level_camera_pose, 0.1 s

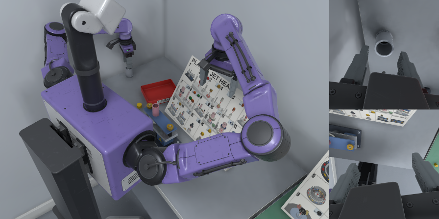R 173 631 756, 0 100 0, 83 0 -56, 94. L -194 926 1307, 0 100 -1, 37 0 -93, 52. Base. Camera 1014, 0 70 72, 100 0 0
R543658439500600500583500444094 L451732577500600499537500407052 B500500500

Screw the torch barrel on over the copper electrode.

L452737577500600500537500407052
